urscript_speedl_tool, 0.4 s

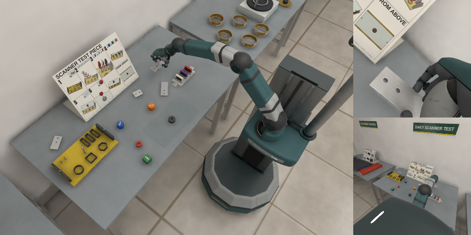R -44 1205 1126, 0 100 0, -80 0 60, 22, tips 16 21 107, 17 71 108, 6 44 64. Base. Camera 1301, 4 85 53, 100 -5 0

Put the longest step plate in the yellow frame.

speedl(in_tool([0.000, 0.000, 0.000, 0.00, 0.00, 0.00]), a=5)
rq_move(237)
set_thumb([0.000, 0.000, 0.000])
set_index([0.000, 0.000, 0.000])
set_middle([0.000, 0.000, 0.000])
set_base([0.284, 0.000, 0.003])
